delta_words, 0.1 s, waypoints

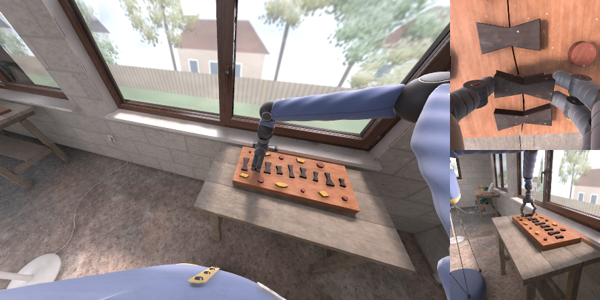R 200 706 588, 0 100 -1, -39 -1 -92, 72, tips 0 -49 176, 15 46 178, -15 46 178. Base. Camera 794, 0 71 71, 100 0 0

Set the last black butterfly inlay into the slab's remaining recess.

R left 3 down 8 away 11 tipaway 0 close 14t500516498i500487499m500487499 B500500500
